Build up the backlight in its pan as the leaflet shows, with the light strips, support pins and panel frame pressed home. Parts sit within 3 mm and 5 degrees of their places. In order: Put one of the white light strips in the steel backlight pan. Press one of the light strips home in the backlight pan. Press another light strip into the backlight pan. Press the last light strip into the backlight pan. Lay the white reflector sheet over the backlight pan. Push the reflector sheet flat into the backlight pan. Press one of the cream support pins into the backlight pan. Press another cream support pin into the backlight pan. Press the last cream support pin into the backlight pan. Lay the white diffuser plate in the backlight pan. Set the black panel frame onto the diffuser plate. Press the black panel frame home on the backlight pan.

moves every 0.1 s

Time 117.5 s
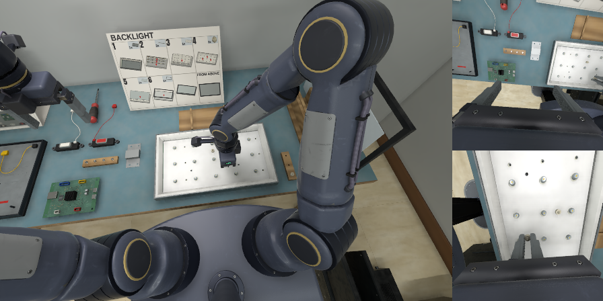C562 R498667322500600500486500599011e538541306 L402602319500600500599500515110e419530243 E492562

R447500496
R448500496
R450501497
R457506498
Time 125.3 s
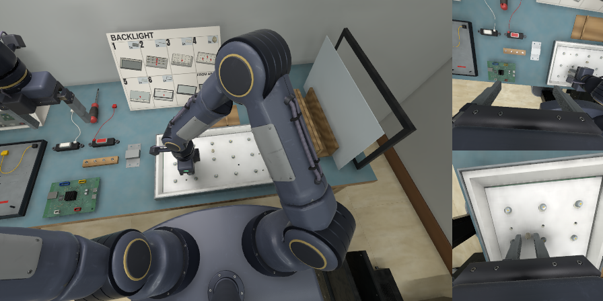C562 R469675320501600500486500599026e512553309 L402602319500600500599500515110e419530243 E492562

R515471499
R530477498
R544487498
R552495497
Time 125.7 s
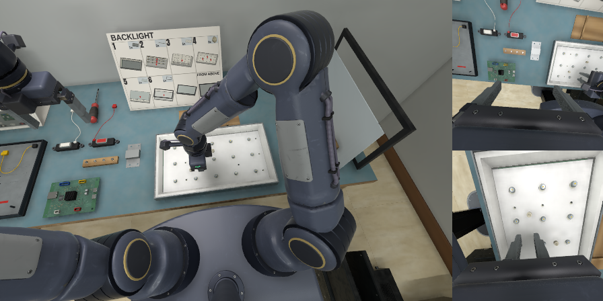C562 R482667319500600500486500599026e523545307 L402602319500600500599500515110e419530243 E492562

R554500497
R554500497
R556500496
R555500496
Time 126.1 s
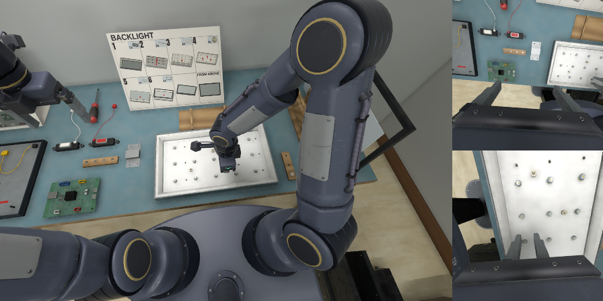C562 R503667318500600500486500599026e537540305 L402602319500600500599500515110e419530243 E492562

R554500496500500500500
R555499497
R554499497
R554499497
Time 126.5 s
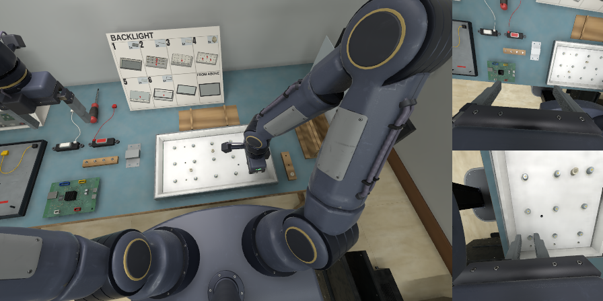C562 R526667317500600500486500599026e552537302 L402602319500600500599500515110e419530243 E492562

R555499497
R556499497
R555500497
R554501496
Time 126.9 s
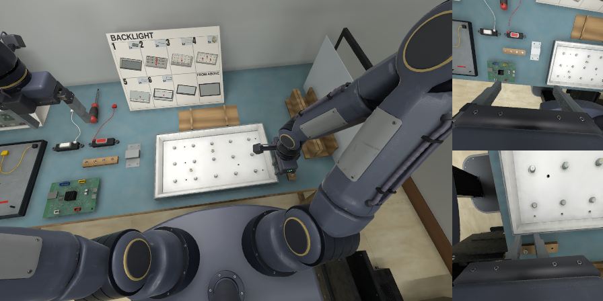C562 R545667316500600500486500599026e567536296 L402602319500600500599500515110e419530243 E492562

R547505497
R538509498
R525512499
R514514499
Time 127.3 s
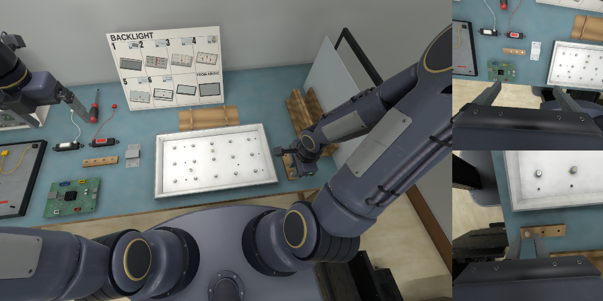C562 R561671316500600500486500599026e574538294 L402602319500600500599500515110e418530243 E492562

R505516498
R502516498
R500513499
R501509499
